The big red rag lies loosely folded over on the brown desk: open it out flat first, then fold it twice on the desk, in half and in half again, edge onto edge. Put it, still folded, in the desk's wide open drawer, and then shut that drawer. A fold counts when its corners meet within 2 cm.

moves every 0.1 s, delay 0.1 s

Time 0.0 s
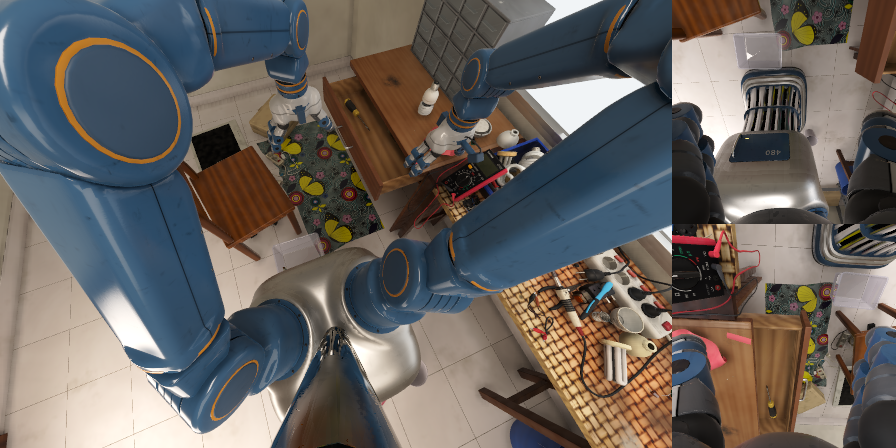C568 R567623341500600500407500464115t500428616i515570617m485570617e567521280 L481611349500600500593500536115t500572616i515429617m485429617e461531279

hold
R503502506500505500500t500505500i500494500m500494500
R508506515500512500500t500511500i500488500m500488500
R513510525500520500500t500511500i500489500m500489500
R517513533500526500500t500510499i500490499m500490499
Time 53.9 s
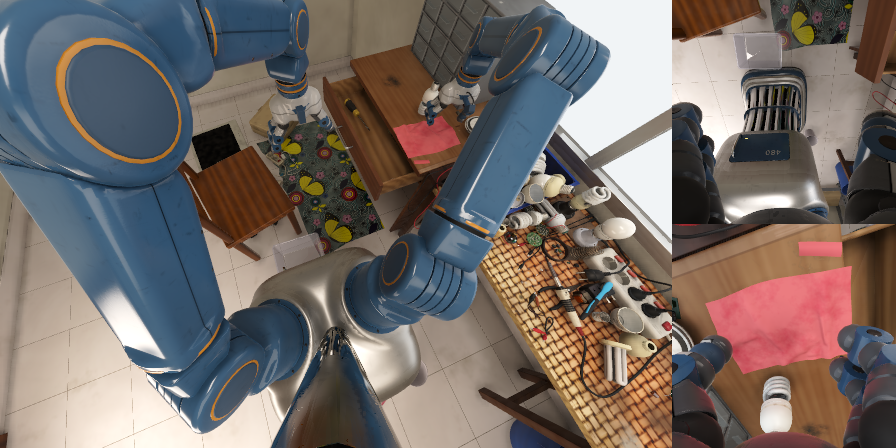C568 R591640395498600497400498498078t500449616i515549617m485549618e574558326 L481611350500600500593500536115t500572616i515429617m485429617e461531279

R499503502500518500500
R498505503500525499500
R498505503500530499500
R498505504500534499500
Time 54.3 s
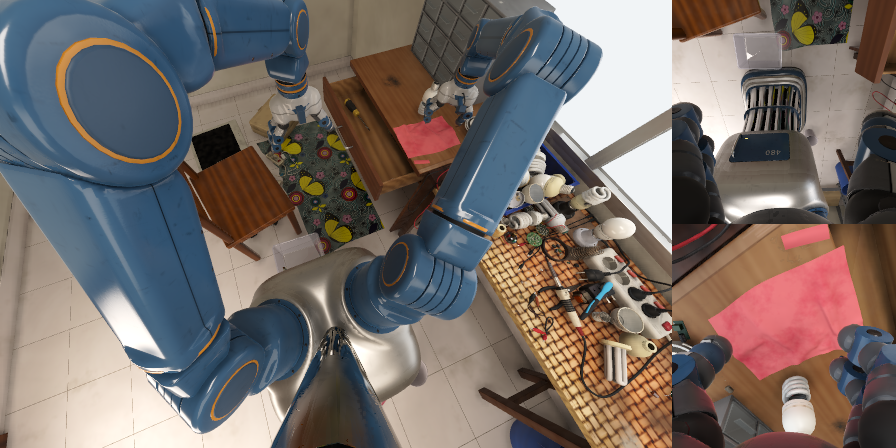C569 R590642396498600498404499527078t500449616i515549617m485549618e573559327 L481611350500600500593500536115t500572616i515429617m485429617e461531279

R498506504500535500500
R498507504500535500500
R498506504500535499500
R498506504500535499500
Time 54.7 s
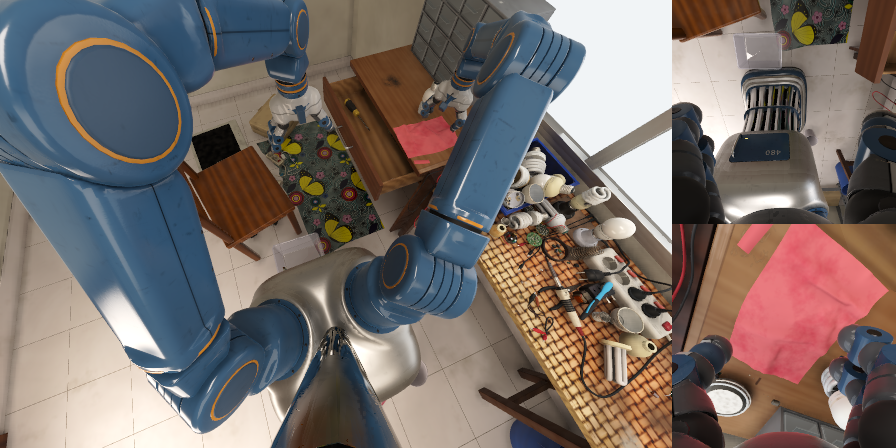C569 R589645398498600498431500573078t500449616i515549617m485549618e570561330 L481611350500600500593500536115t500572616i515429617m485429617e461531279

R497506504500535499500
R498506504500535499500
R498506503501534499500
R498506503501535499500
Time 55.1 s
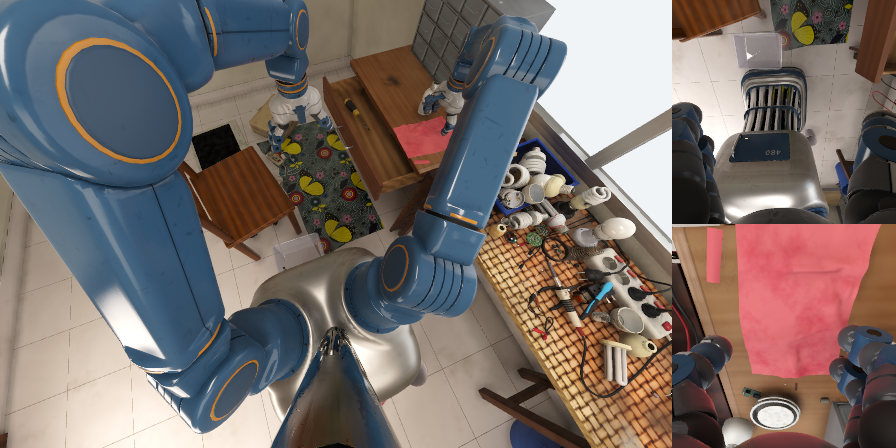C569 R588648400499600500478500598078t500449616i515549617m485549618e567563332 L481611350500600500593500536115t500572616i515429617m485429617e461531279

R497506504500535500500
R497506504500535500500
R498506504500535499500
R498505504500535499500
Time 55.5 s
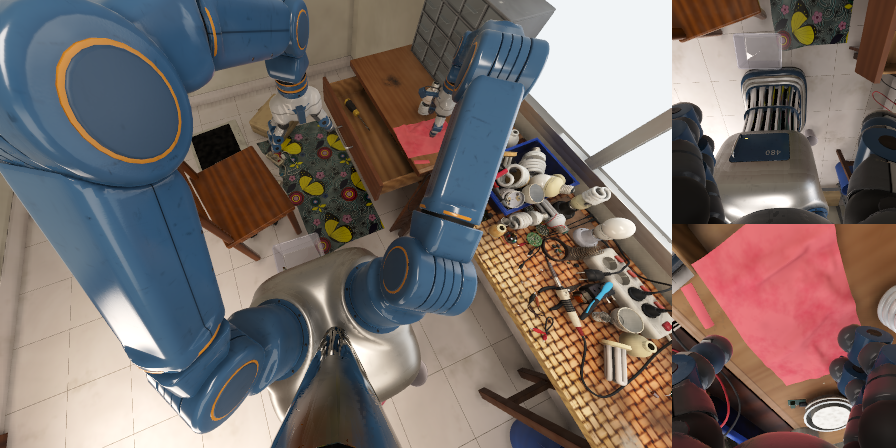C569 R587651401499600500531500595078t500449616i515549617m485549618e564565334 L481611349500600500593500536115t500572616i515429617m485429617e461531279

R498506503500535499500
R498507503500535500500
R499506503500534500500
R499506503500532499500
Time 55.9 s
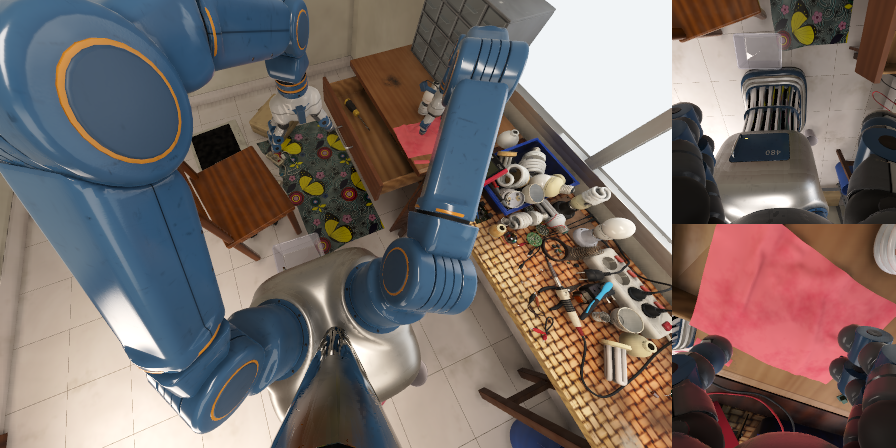C569 R586654403500600500576500566078t500449616i515549617m485549618e560567337 L481611350500600500593500536115t500572616i515429617m485429617e461531279

R498507502500528499500
R498515502501517499500
R499522502501506500500
R500524501500501500500
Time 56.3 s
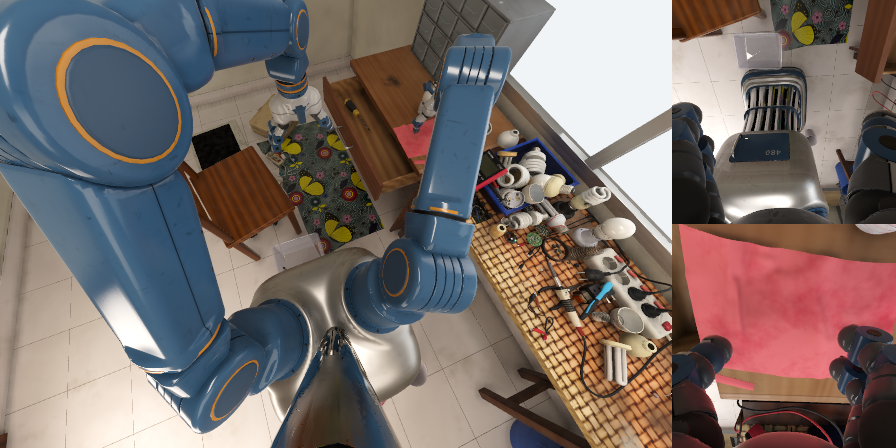C568 R586659404501600500593499537078t500449616i515549617m485549618e558571339 L481611350500600500593500536115t500572616i515429617m485429617e461531279

R501520500
R500516499
R500512500
R500507500
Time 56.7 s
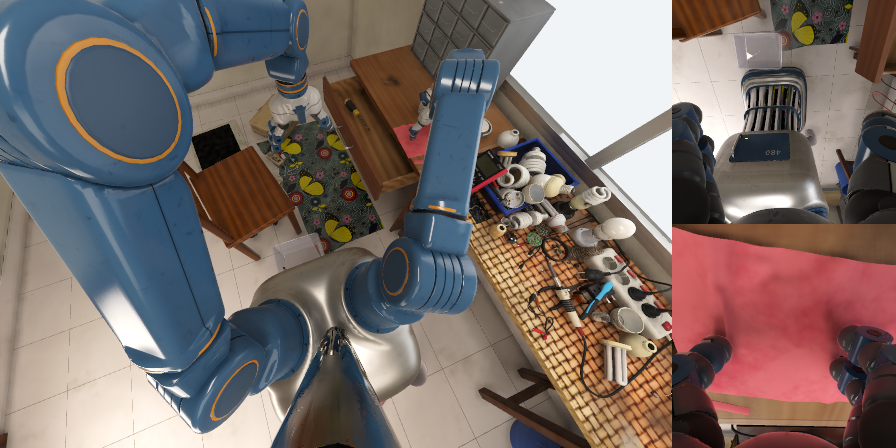C568 R586667404501600500593499536078t500449616i515549617m485549618e558577341 L481611350500600500593500536115t500572616i515429617m485429617e461531279

hold
hold
Rt500498500i500502500m500502500
R497502498500499500500i500503500m500503500
R495503496500498500500
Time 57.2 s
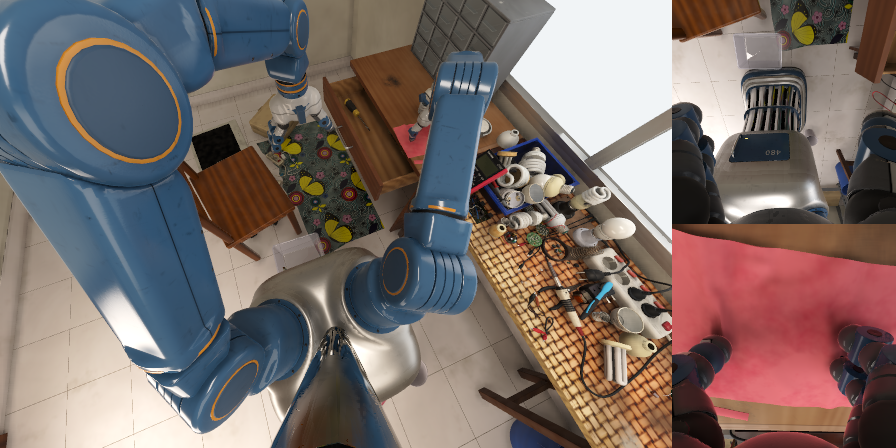C568 R586668404501600501593499537079t500448616i515550617m485550617e558578341 L481611350500600500593500536115t500572616i515429617m485429617e461531279

R494503495500497500500t500498500i500502500m500502500
R494504495500497500500i500501500
R494504495499497500500t500498500i500501500
R494504495499497500500
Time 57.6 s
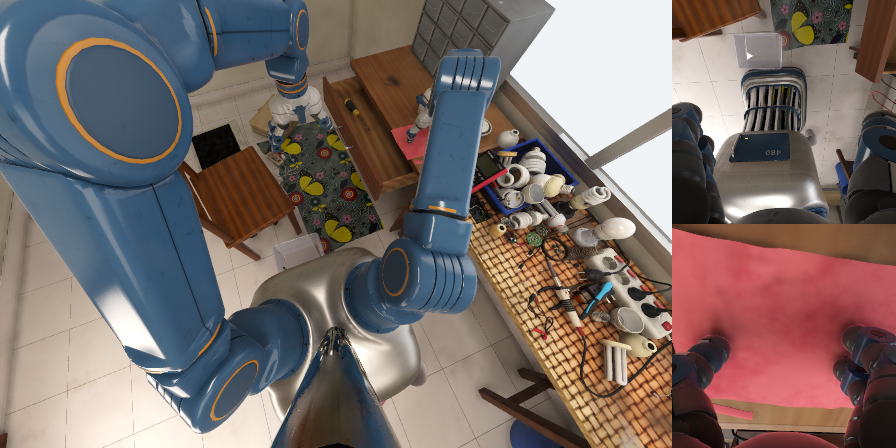C568 R583668403501600501592499540082t500448616i515552617m485552617e558576341 L481611350500600500593500536115t500572616i515429617m485429617e461531280

R495504496
Rt500497500
Ri500499500
Rm500499500
R500500500
Ri500499500e509499497
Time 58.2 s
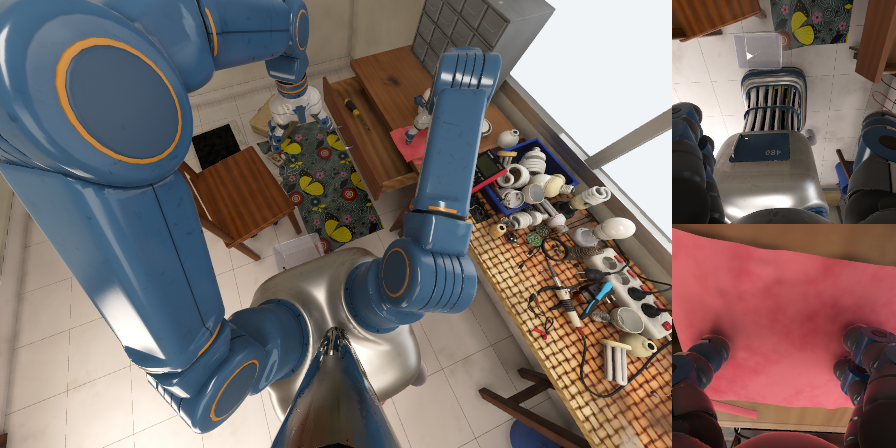C568 R582668402501600501591499542083t500447616i515553617m485552617e557574340 L481611350500600500593500536115t500572616i515429617m485429617e461531280

Ri500499500e515499496
Re517499495
Rt500500501e517500495
Re518501494
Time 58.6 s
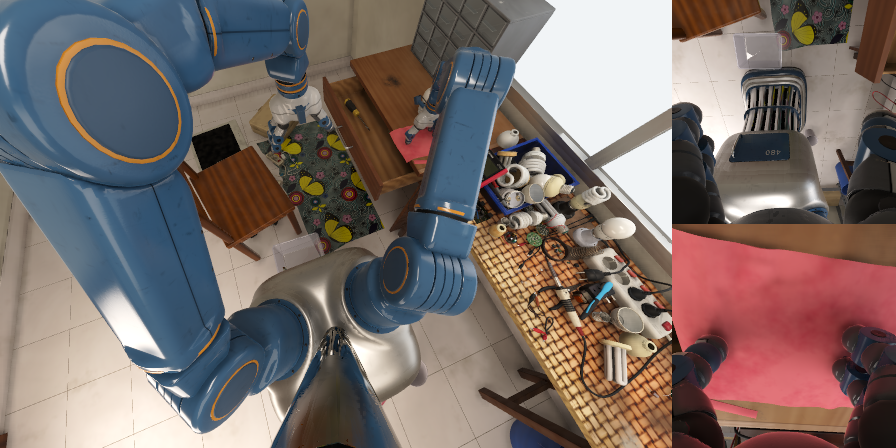C568 R582668402501600500591499542084t500446616i515552617m485552617e562574339 L481611350500600500593500536115t500572616i515429617m485429617e461531280

Rt500501500i500499500e518503494
Rt500499500m500499500e517504494
Rt500504500i500495500m500496500e516505495
Rt500509500i500492500m500492500e516506495
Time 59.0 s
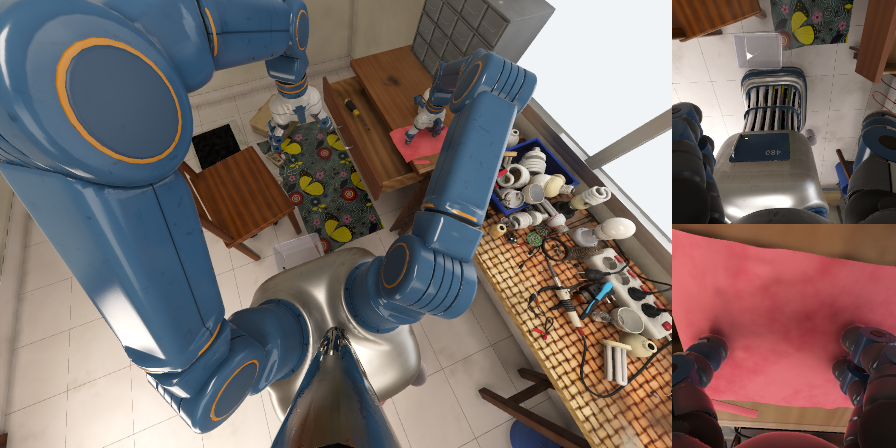C568 R582668402501600500591499542083t500446616i515552617m485552617e570575336 L481611350500600500593500536115t500572616i515429617m485429617e461531279

Rt500510500i500492500m500492500e516507495
Re516508494
R500500500t500507499i500494500m500493500e515508494
R497493498501500498500t500514497i500487498m500487498e509496493
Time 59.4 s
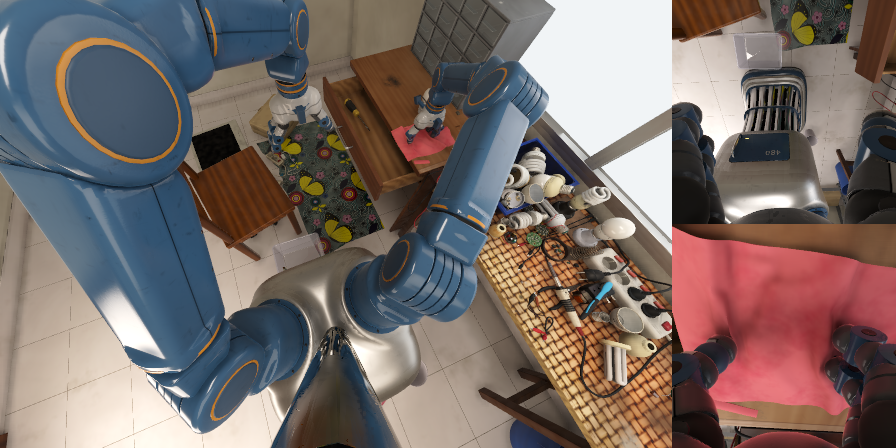C568 R582668402501600500591499542069t500453616i515544617m485544617e577578334 L481611350500600500593500536115t500572616i515429617m485429617e461531280

R493485496503500495500t500523494i500481496m500481496
R480485491506501485500t500523493i500480495m500480495
R467491485510502475500t500519493i500482495m500482495
R460495481512502471500t500513495i500486496m500486496
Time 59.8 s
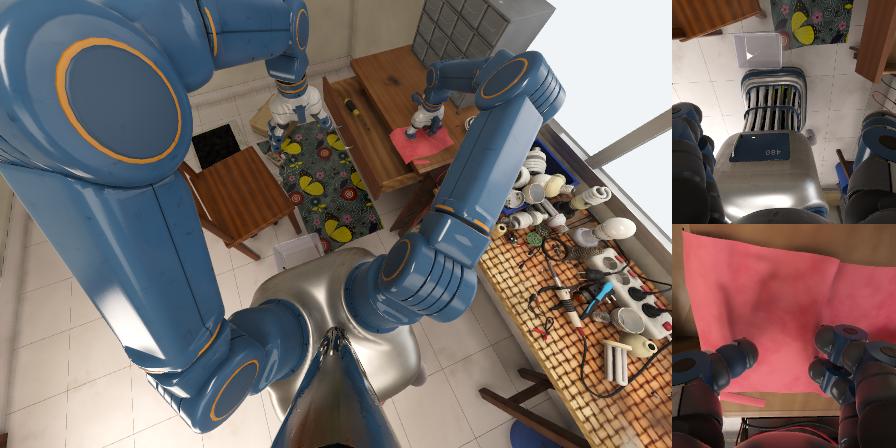C568 R578664400512599505590487541033t500473612i515528614m485528615e575570332 L481611350500600500593500536115t500572616i515429617m485429617e461531279

R466496484511502475500t500492506i500505504m500505504
R483498492506501486500
hold
R501500499
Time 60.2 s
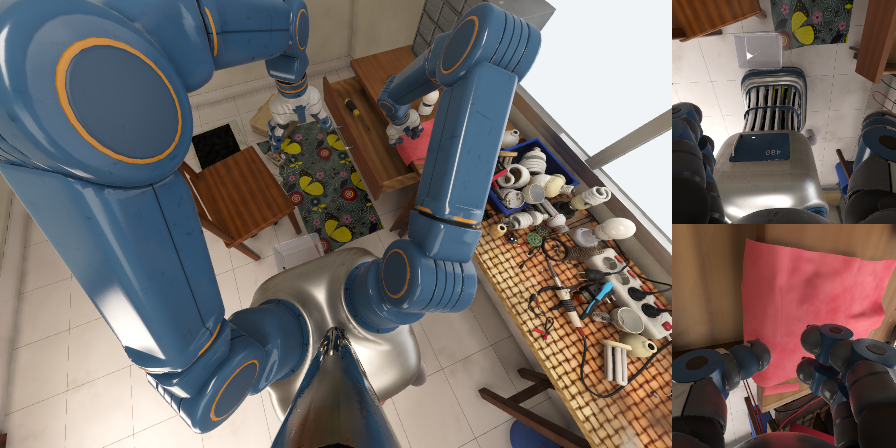C568 R565662394544588518581453535025t500476613i515523615m485523615e555558334 L481611350500600500593500536115t500572616i515429617m485429617e461531279

hold
hold
R498500499501500498500
R484499493506502486500
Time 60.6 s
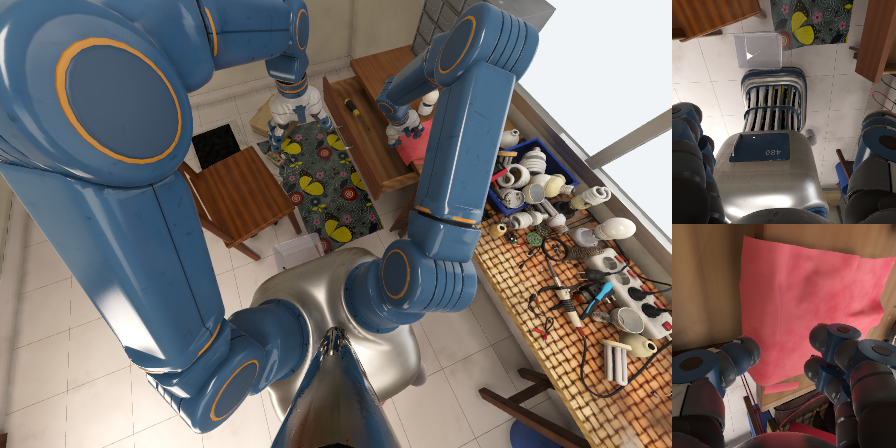C568 R565662394544588517581452535035t500471616i515528617m485528617e554558334 L481611350500600500593500536115t500572616i515429617m485429617e461531279

R469499487511503473500
R470506489514501468500
R483516494514500468500e440543515
R495520497512500471500
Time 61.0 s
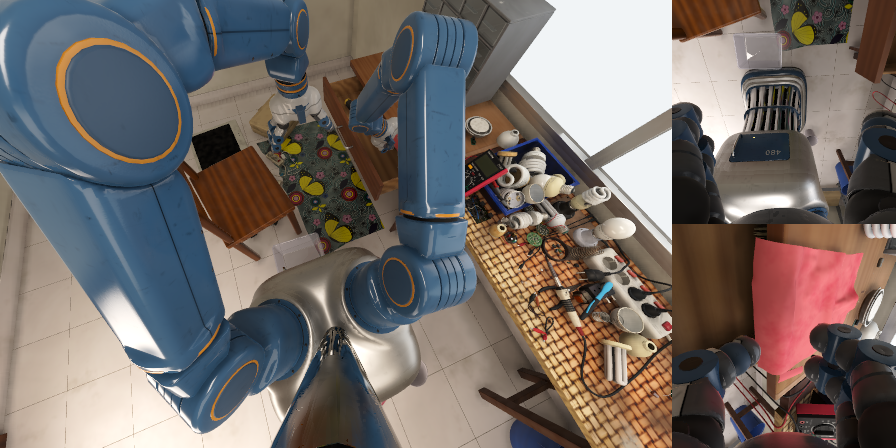C568 R555663390570566527561425524035t500470616i515528617m485528617e534562338 L481611350500600500593500536115t500572616i515429617m485429617e462531280

R500518500510500476500
R506512503506499486500
R513507504
R517503505
